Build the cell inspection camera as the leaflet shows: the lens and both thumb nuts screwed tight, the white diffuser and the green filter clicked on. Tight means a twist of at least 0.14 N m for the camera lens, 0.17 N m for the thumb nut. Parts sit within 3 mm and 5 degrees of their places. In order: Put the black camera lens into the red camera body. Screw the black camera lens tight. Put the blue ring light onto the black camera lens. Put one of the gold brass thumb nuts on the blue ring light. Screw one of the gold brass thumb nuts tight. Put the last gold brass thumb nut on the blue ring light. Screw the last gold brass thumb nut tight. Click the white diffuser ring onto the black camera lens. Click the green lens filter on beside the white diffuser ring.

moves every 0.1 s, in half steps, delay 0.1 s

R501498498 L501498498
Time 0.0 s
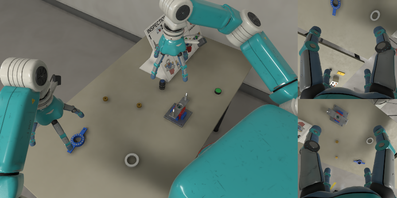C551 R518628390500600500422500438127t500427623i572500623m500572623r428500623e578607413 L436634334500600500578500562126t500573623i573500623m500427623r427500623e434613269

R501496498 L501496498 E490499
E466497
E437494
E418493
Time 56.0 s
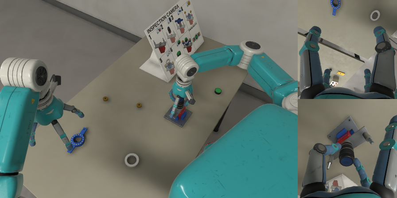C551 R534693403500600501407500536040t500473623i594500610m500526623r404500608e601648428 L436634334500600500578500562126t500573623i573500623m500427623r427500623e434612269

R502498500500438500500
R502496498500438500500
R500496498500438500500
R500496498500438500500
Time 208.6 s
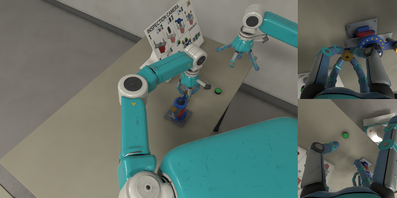C551 R595664437500600500436500423051t500468623i593500611m500532623r405500610e656627401 L543690414500600500497500400023t500518623i518500623m500482623r482500623e488636367

Li503500500
Li501500500m500498500
hold
Li501500500m500498500r499500500
L500492497500484500500t500501500
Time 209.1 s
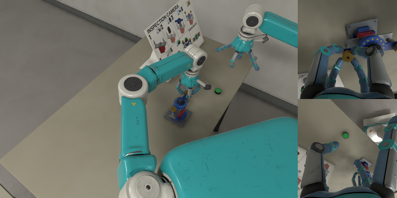C551 R595664437500600500436500423051t500468623i593500611m500532623r405500610e656627401 L543691414500600500497500400027t500520623i520500623m500480623r480500623e488636367

L500486497500462500500r499500500
L500486497500432500500t500501500r499500500
L500492497500406500500t500501500
L499496499500390500500
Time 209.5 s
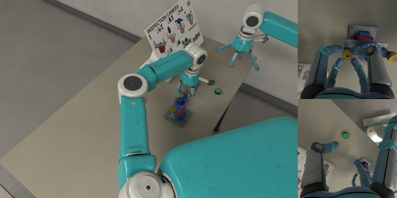C551 R595664437500600500436500423051t500468623i593500611m500532623r405500610e656627401 L543689414500600500542500409029t500521623i521500623m500478623r479500623e488634367

L500498500500386500500
L501498499500386500500
L501498499500386500500
L500496497501386501500
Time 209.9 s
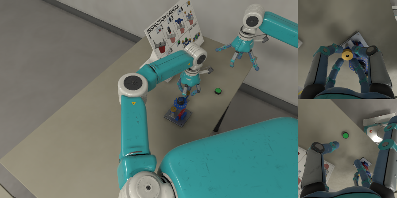C551 R595664437500600500436500423051t500468623i593500611m500532623r405500610e656627401 L543689414500600500596499472030t500522623i521500623m500478623r479500623e488634367

L499496499501386501500
L501498499500386500500
L501498499500386500500
L501496499500386500500
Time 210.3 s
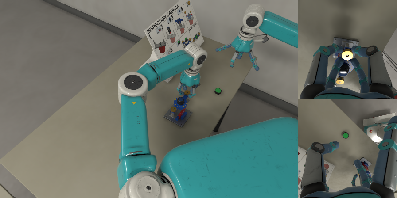C551 R595665437500600500436500423051t500468623i593500611m500532623r405500610e656627401 L543689414500600500585500553030t500522623i521500623m500478623r479500623e488633367

L501496499500386500500
L499498499500386500500
L500498497500386500500
L501496499500386500500
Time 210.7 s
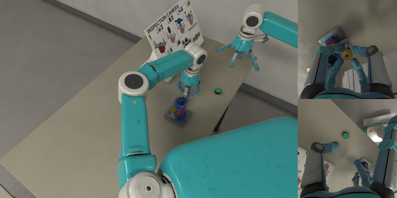C551 R595664437500600500436500423051t500468623i593500611m500532623r405500610e656627401 L543689414500600500517500599030t500522623i521500623m500478623r479500623e488632367

L501496499500386500500
L501496499500386500500
L500498497500386500500
L500498497500386500500
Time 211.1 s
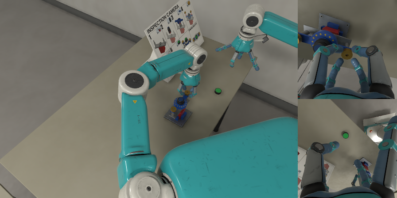C551 R595664437500600500436500423051t500468623i593500611m500532623r405500610e656627401 L543689414500600500437500578030t500522623i521500623m500478623r479500623e488630367

L500496497500386500500
L501496499500386500500
L501498499499388501500e503502500
L501502499499406501500
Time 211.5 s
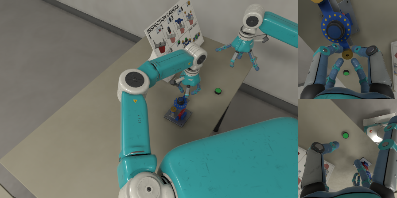C551 R595664437500600500436500423051t500468623i593500611m500532623r405500610e656627401 L543689414500600500400500505030t500522623i521500623m500478623r479500623e488630367

L500508497500428500500
L499506499500458500500
L499502499500484500500
L501498499
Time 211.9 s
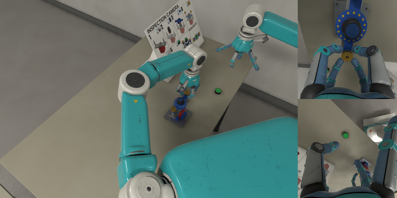C551 R595665437500600500436500423051t500468623i593500611m500532623r405500610e656627401 L543691414500600500405500470030t500522623i521500623m500478623r479500623e488630367

hold
Lt500499500i499500500m500502500r501500500
Lt500495500i496500500m500505500r504500500
Lm500505500
Lt500495500i496500500m500506500r504500500
Lt500501500i501500500m500506500r504500500
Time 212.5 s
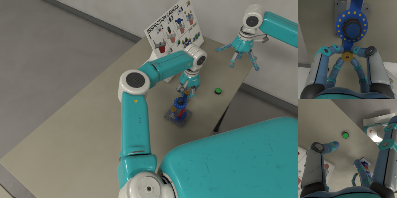C551 R595664437500600500436500423051t500468623i593500611m500532623r405500610e656627401 L543691414500600500404500470023t500518623i519500623m500482624r482500623e488630367

L501496499500514500500t500499500i499500500m500502499r501500500
L501498499500534500500t500495497i494500497m500507496r505500497
L500498497500558500500t500493497i492500497m500507496r506500497
L500498497500580500500
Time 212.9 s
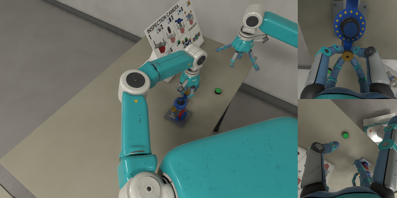C551 R595665437500600500436500423051t500468623i593500611m500532623r405500610e656627401 L543691414500600500401500487021t500518623i518500623m500484623r483500623e488631367

L500496497500594500500
L500496497500598500500
L499496499501598499500m500507497
L501498499501596499500
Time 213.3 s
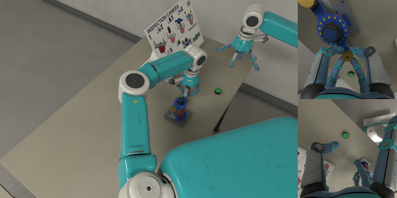C551 R595665437500600500436500423051t500468623i593500611m500532623r405500610e656627401 L543691414500600499415500553021t500517623i517500623m500484623r483500622e488632367

L501498499500596500500
L501496499500596500500
L501496499500598500500i493501497m500508497r506501498
L500496497500598500500i493501497r506501498
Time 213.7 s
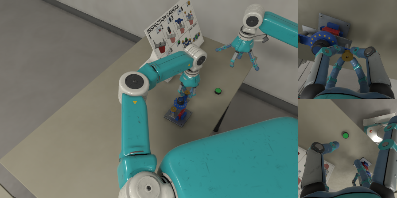C551 R595664437500600500436500423051t500468623i593500611m500532623r405500610e656627401 L543691414500600499471501596021t500517623i518500623m500484623r483500622e488633367

L501496499501596499500i493501497r506501498
L501496499501596499500t500494498i493501497r506501497
L501496499500598500500i492501497m500508496r506501497
L501496499500598500500
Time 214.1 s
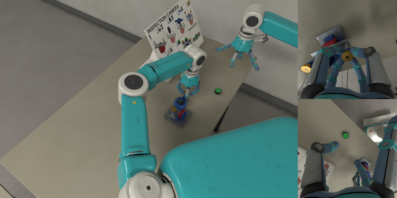C551 R595664437500600500436500423051t500468623i593500611m500532623r405500610e656627401 L543691414500600500541500591020t500517623i518500623m500483624r484500623e488633367

L501496499501598499500
L501496499501596499500
L501496499500596500500t500494497i492501496m501509495r506501497
L503496500500596500500i492501496m501509496r507501497
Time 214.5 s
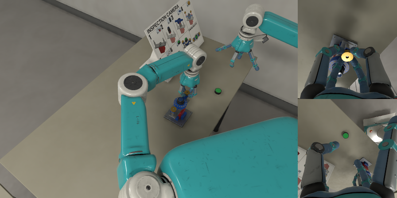C551 R595664437500600500436500423051t500468623i593500611m500532623r405500610e656627401 L543691414500600500591500541020t500517623i517500623m500483623r483500622e488634367

L503496500500598500500i492501496m501509496r507501497
L501496499501598499500i492501497m501510496r507501497
L503496497501598499500i492501497m501510496r507501497
L503496497500598500500
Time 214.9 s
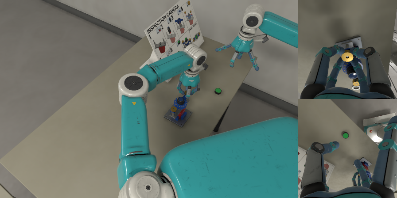C551 R595664437500600500436500423051t500468623i593500611m500532623r405500610e656627401 L543691414500600500596500471020t500517623i517500623m500483623r483500622e487635367

L503496497500596500500
L501496499500596500500
L501496499500598500500
L501496499500596500500
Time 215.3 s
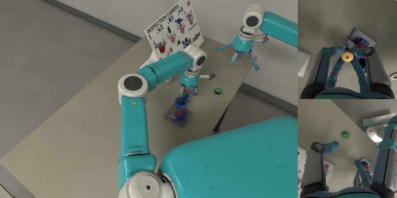C551 R595664437500600500436500423051t500468623i593500611m500532623r405500610e656627401 L543691414500600500553500415020t500517623i517500623m500484623r483500623e488635367

L501496499500582500500
L501496499500564500500
L501496499500538500500
L501496499500514500500i492501496m501509496r507501496
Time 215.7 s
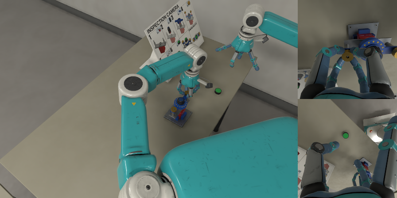C551 R595664437500600500436500423051t500468623i593500611m500532623r405500610e656627401 L543691414500600500500500400020t500517623i517500623m500484623r483500623e488635367

Lt500493497i492501496m501509496r507501496
Li492501497m501508496r507501497
Lt500494497i493501497r507501497
Lt500497499i497501499m500504499r503501499
Lt500501500i501500500m500499500r499500500
Lt500502500i502500500m500498500r498500500
Lt500503500i503500500m500497500r497500500
hold
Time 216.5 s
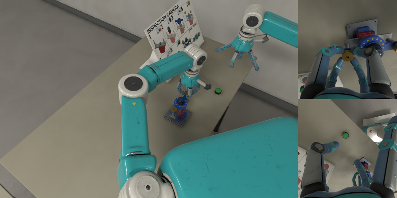C551 R595664437500600500436500423051t500468623i593500611m500532623r405500610e656627401 L543691414500600500498500400024t500519623i518500623m500482623r481500623e488635367

hold
Lm500497500
Li501500500
L500492497500484500500t500501500r499500500
L500486497500462500500i501500500
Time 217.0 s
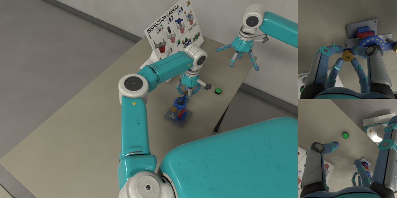C551 R595665437500600500436500423051t500468623i593500611m500532623r405500610e656627401 L543690414500600499502499400029t500521623i521500623m500479623r480500623e488635367

L500486500500432500500
L500492500500406500500r499500501
L500496497501392501500
L500498497501388501500
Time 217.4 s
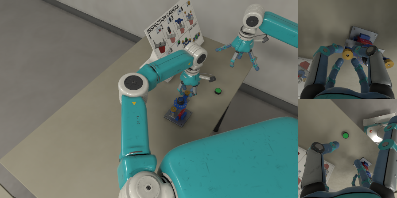C551 R595665437500600500436500423051t500468623i593500611m500532623r405500610e656627401 L543689414500600500561500421030t500522623i521500623m500478623r478500623e488634367

L500498497500386500500
L499498499500386500500
L499496499500386500500
L501496499500386500500
